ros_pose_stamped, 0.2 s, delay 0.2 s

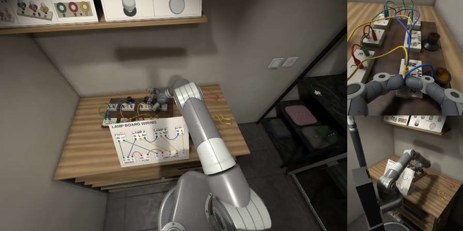R 591 534 78, -28 77 -57, 94 35 1, 1, tips 0 -14 157, 30 124 157, 0 11 161, -30 124 157. Base. Head 16 55. Camera 8 176 876, 55 16 -82, 27 -96 0
pose: {position: {x: 0.5914, y: 0.5343, z: 0.0780}, orientation: {x: -0.505, y: -0.729, z: -0.267, w: 0.377}}
gripper: {position: 0.0013}
thumb: {thumb_x: 0.0000, thumb_y: -0.0138, thumb_z: 0.1573}
index: {index_x: 0.0303, index_y: 0.1244, index_z: 0.1572}
middle: {middle_x: 0.0000, middle_y: 0.0108, middle_z: 0.1605}
ring: {ring_x: -0.0303, ring_y: 0.1243, ring_z: 0.1570}
base: {forward: 0.0000, left: 0.0000, turn_left: 0.000}
head: {pan: 0.276, tilt: 0.961}

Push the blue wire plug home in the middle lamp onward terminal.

pose: {position: {x: 0.5921, y: 0.5346, z: 0.0645}, orientation: {x: -0.506, y: -0.729, z: -0.266, w: 0.376}}
gripper: {position: 0.0000}
thumb: {thumb_x: 0.0000, thumb_y: -0.0018, thumb_z: 0.1509}
index: {index_x: 0.0303, index_y: 0.1132, index_z: 0.1657}
middle: {middle_x: 0.0000, middle_y: -0.0102, middle_z: 0.1470}
ring: {ring_x: -0.0303, ring_y: 0.1123, ring_z: 0.1664}
head: {pan: 0.274, tilt: 0.961}
